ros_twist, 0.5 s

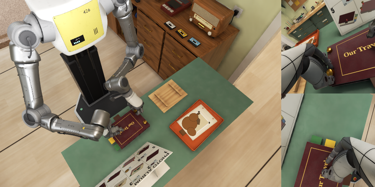R 520 -111 55, 24 67 -70, -23 -66 -71, 9, tips 16 32 134, 16 69 136, 7 47 80, -11 44 71. L 470 44 48, 0 1 -100, -95 -31 0, 16, tips 15 -32 134, 26 -66 135, 7 -62 135, -11 -44 66. Base. Camera 851 -241 1108, -38 32 -87, 63 78 1

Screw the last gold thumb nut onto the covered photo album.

right_twist: {linear: {x: 0.000, y: 0.002, z: 0.000}, angular: {x: 0.00, y: 0.00, z: 0.00}}
right_gripper: {position: 0.021}
right_thumb: {thumb_x: 0.000, thumb_y: 0.000, thumb_z: 0.000}
right_index: {index_x: 0.000, index_y: 0.000, index_z: 0.000}
right_middle: {middle_x: 0.000, middle_y: 0.000, middle_z: 0.000}
right_ring: {ring_x: 0.000, ring_y: 0.000, ring_z: 0.000}
left_twist: {linear: {x: 0.002, y: 0.001, z: 0.000}, angular: {x: -0.01, y: 0.00, z: -2.08}}
left_gripper: {position: 0.000}
left_thumb: {thumb_x: -0.001, thumb_y: -0.011, thumb_z: -0.004}
left_index: {index_x: 0.000, index_y: 0.004, index_z: -0.001}
left_middle: {middle_x: -0.001, middle_y: 0.005, middle_z: -0.002}
left_ring: {ring_x: 0.000, ring_y: -0.003, ring_z: -0.009}
cmd_vel: {linear: {x: 0.000, y: 0.000}, angular: {z: 0.000}}
